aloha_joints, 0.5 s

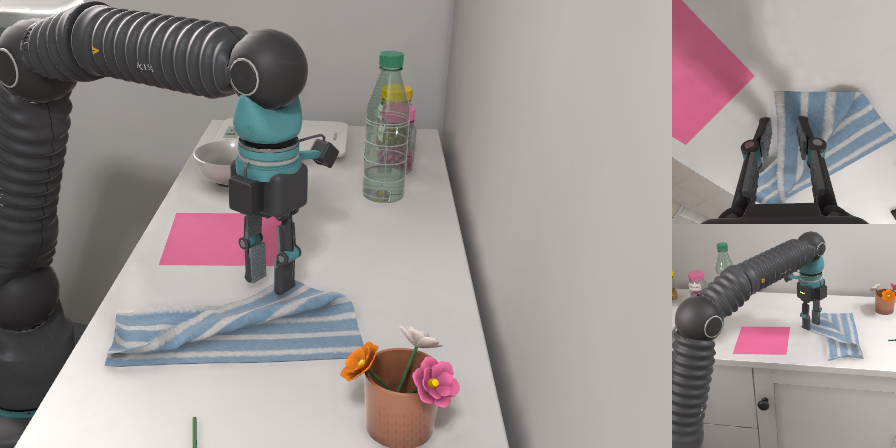R joints 33 14 74 0 92 -89, 498 -283 26, 0 0 -100, 83 -56 0, 30. Torso joints 150. Camera 595 -1049 460, -3 90 -43, 100 5 3
[0.573, 0.244, 1.287, 0.000, 1.610, -1.550, 0.31, 0.150]

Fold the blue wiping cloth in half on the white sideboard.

[0.572, 0.251, 1.305, -0.001, 1.584, -1.552, 0.09, 0.149]
